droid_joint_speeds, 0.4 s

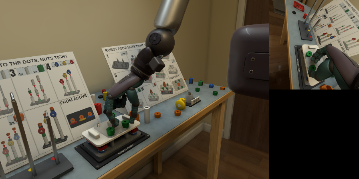R joints 27 60 31 122 -27 -16 -39, 426 111 83, -2 0 -100, 63 78 -1, 28, tips 15 25 124, 24 68 125, 6 67 125, -9 40 66, -21 40 59. Torso joints 866. Base. Camera 54 396 329, 71 -63 -31, -68 -73 -6

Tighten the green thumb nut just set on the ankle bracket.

[0.39, 0.76, 0.88, -0.67, -0.25, 1.95, -1.64, 0.70, 0.000, 0.000, 0.000, 0.000, 0.000, 0.000, 0.000, 0.000, 0.000, 0.000, 0.000, 0.000, 0.000, 0.000, 0.000, 0.000, 0.000, 0.000, 0.000]
